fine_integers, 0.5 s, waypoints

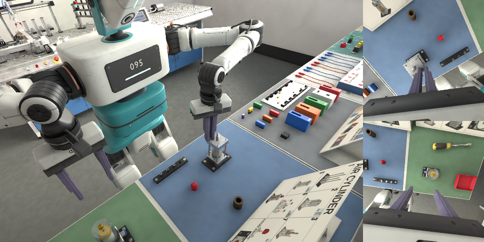R 305 -288 234, 0 0 -100, -8 -100 0, 71. L 357 117 136, 0 0 -100, -48 -87 0, 9. Base. Camera 696 -318 684, -57 51 -65, 71 70 -7
30452,-28806,23357,-31383,1312,0,7147,35725,11678,13596,30402,-7859,-20,919,0,0,0

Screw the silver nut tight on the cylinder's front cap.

30417,-28818,23346,-31383,1298,20,7147,35792,11632,13587,26148,-17393,-47,26,-3,-6,-1
